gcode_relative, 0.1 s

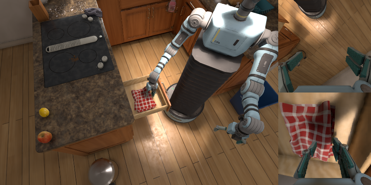R 374 -333 773, 23 1 -97, -70 70 -16, 48. L 551 212 1078, 0 0 -100, 0 100 0, 120. Camera 923 -159 1970, -39 -20 -90, -45 89 0

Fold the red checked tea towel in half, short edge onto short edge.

T1 G91 G1 X0.0 Y0.3 Z-5.9
